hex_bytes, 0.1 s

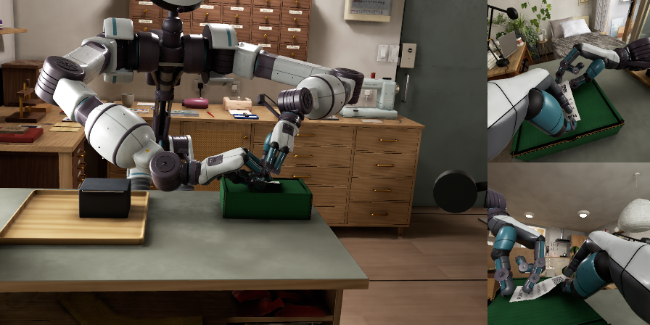R 72 399 1408, 81 52 27, 58 -72 -37, 0, tips 22 44 153, 24 72 154, 9 56 78. L 74 410 1508, -40 91 -8, -14 3 99, 2, tips 22 -42 153, 24 -75 155, 8 -55 93. Base. Camera 1361, 1 24 97, 100 -6 0

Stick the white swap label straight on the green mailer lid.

800800800800800800FFF800800800800800800800800800800800800800800800ECA800800800800800800800800800800800800
